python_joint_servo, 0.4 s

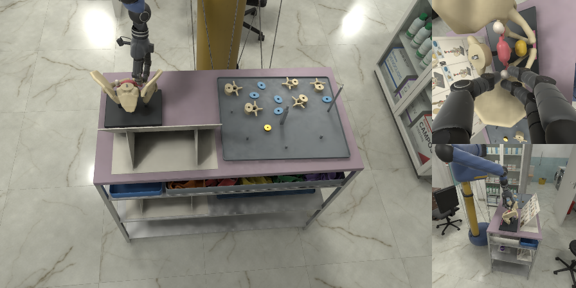R joints 88 132 -111 131 -59 -27 -46, 185 -754 1065, 17 -24 -96, -60 75 -29, 4, tips 0 -17 176, 15 15 178, -15 3 175. Torso joints 948. Base. Camera 1033 -1203 2159, -34 38 -86, 66 75 6
arm.servo_j([1.531, 2.303, -1.944, 2.286, -1.037, -0.471, -0.807])
arm.gripper.move(0.004)
arm.move_thumb(0.000, -0.017, 0.176)
arm.move_index(0.015, 0.015, 0.178)
arm.move_middle(-0.015, 0.003, 0.175)
torso.move(0.948)
base.move(0.000, 0.000, 0.000)

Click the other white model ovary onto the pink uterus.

arm.servo_j([1.533, 2.302, -1.953, 2.280, -1.027, -0.473, -0.816])
arm.gripper.move(0.000)
arm.move_thumb(0.000, -0.012, 0.174)
arm.move_index(0.015, 0.005, 0.174)
arm.move_middle(-0.015, 0.004, 0.175)
